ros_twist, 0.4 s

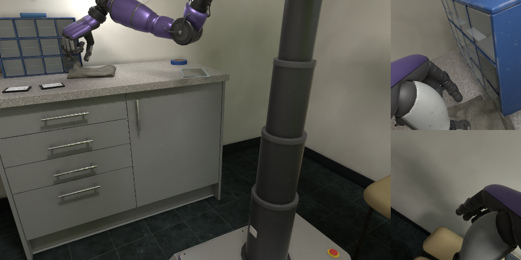R 660 77 1328, 0 0 -100, 100 0 0, 168, tips 26 -18 216, 37 182 218, 7 183 219, -22 184 213, -49 181 180. L -512 1025 1008, -3 28 -96, 100 0 -3, 25, tips 26 -47 217, 36 -120 219, 3 -76 129, -18 -70 115, -37 -68 104. Camera -663 -636 1231, 43 82 -39, 89 -46 0

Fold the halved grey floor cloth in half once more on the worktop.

right_twist: {linear: {x: 0.000, y: 0.000, z: 0.000}, angular: {x: 0.00, y: 0.00, z: 0.00}}
right_gripper: {position: 0.168}
right_thumb: {thumb_x: 0.000, thumb_y: 0.000, thumb_z: 0.000}
right_index: {index_x: 0.000, index_y: 0.000, index_z: 0.000}
right_middle: {middle_x: 0.000, middle_y: 0.000, middle_z: 0.000}
right_ring: {ring_x: 0.000, ring_y: 0.000, ring_z: 0.000}
right_little: {little_x: 0.000, little_y: 0.000, little_z: 0.000}
left_twist: {linear: {x: -0.037, y: 0.093, z: -0.064}, angular: {x: 0.19, y: 0.20, z: 0.03}}
left_gripper: {position: 0.000}
left_thumb: {thumb_x: 0.005, thumb_y: -0.064, thumb_z: -0.017}
left_index: {index_x: 0.009, index_y: 0.061, index_z: -0.016}
left_middle: {middle_x: 0.004, middle_y: 0.003, middle_z: -0.021}
left_ring: {ring_x: 0.001, ring_y: -0.002, ring_z: -0.018}
left_little: {little_x: 0.002, little_y: -0.004, little_z: -0.016}
